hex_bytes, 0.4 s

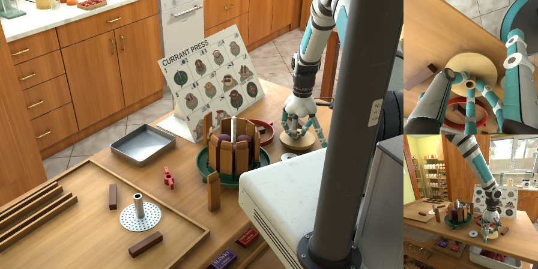R 294 809 1189, 0 100 -1, -91 -1 -41, 17, tips 0 -17 146, 100 -32 140, 9 12 146, -10 14 147, -99 -33 140. Base. Camera 847, -2 56 83, 100 3 0

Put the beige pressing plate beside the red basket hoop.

7FB7FF866800800800DE880073886280080080085088884079E8AF86081580780B800800800
